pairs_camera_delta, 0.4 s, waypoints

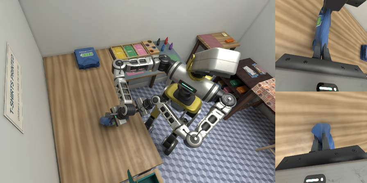R -165 175 989, -57 37 73, -38 -91 17, 8. L -47 136 1045, -79 41 44, -38 -91 17, 7. Base. Camera 1028, 15 -61 -78

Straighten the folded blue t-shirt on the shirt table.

R: position x=+19 y=+72 z=+15 rotation rx=+5.4 ry=-2.1 rz=+2.8 grip=-4 | L: position x=+19 y=+72 z=+12 rotation rx=+5.7 ry=-1.7 rz=+2.3 grip=-1 | base forward=+0 left=+0 turn_left=+0.0
